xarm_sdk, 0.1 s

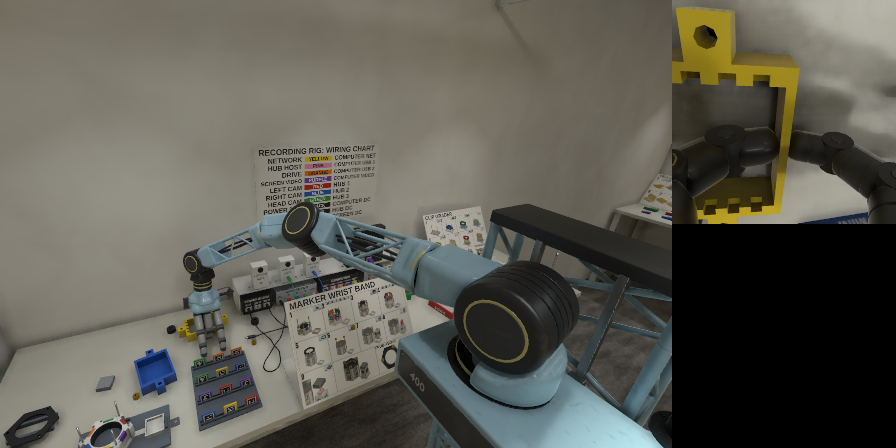R 454 -773 813, 6 15 -99, -9 99 14, 2, tips 0 -15 158, 30 105 171, 0 10 160, -30 109 169. Base. Camera 500 222 1636, -44 -81 -39, -88 46 5
arm.set_servo_cartesian([453.9, -772.9, 813.2, 171.9, 3.9, -175.5])
arm.set_gripper_position(11)
arm.move_thumb(0.0, -15.2, 157.8)
arm.move_index(30.3, 104.9, 170.9)
arm.move_middle(0.0, 10.0, 160.1)
arm.move_ring(-30.3, 108.7, 169.1)
base.move(0.0, 0.0, 0.0)

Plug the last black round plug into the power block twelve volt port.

arm.set_servo_cartesian([455.3, -773.0, 813.3, 171.9, 3.9, -175.5])
arm.set_gripper_position(0)
arm.move_thumb(0.0, -12.7, 156.5)
arm.move_index(30.3, 105.0, 170.8)
arm.move_middle(0.0, 5.7, 157.8)
arm.move_ring(-30.3, 106.2, 170.5)
base.move(0.1, 0.0, 0.0)
